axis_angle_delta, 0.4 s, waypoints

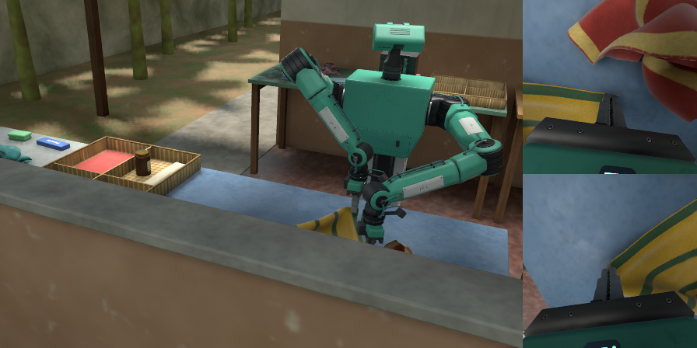R 474 -3 58, 0 0 -100, 100 0 0, 3. L 673 94 14, 1 -1 -100, 91 42 1, 3. Base. Camera 2065 298 903, -84 -35 -41, -40 92 2

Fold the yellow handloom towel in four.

right position: -0.1 -0.5 1.2; rotation: -0.01 0.01 1.00 10.4; gripper: 0.3
left position: -0.1 -0.2 2.4; rotation: 0.42 0.30 0.85 1.1; gripper: 0.3
base: 0.0 0.0 0.0
